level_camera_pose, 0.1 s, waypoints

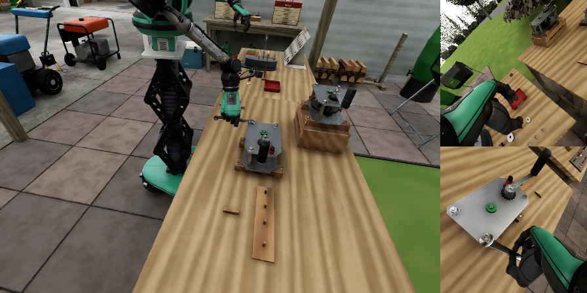R 88 480 775, 11 92 38, 1 38 -93, 2, tips 18 34 106, 19 56 107, 6 45 63, -10 43 56, -22 42 51. L 137 275 1492, 0 100 0, -92 0 40, 36, tips 15 -22 124, 24 -72 125, 7 -73 125, -10 -40 66, -21 -39 60. Base. Camera 1447, 3 62 78, 100 -5 0
R522620444511592538501538407002t500500500i500500500m500500500r500500500l500500500 L534569623500600500408500540036t500500500i500500500m500500500r500500500l500500500 B500500500

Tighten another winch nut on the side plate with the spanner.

R522620447516592535486538408000t501506497i501496498m500499501r500500501 L534569623500600500408500540035i500501500m500499500
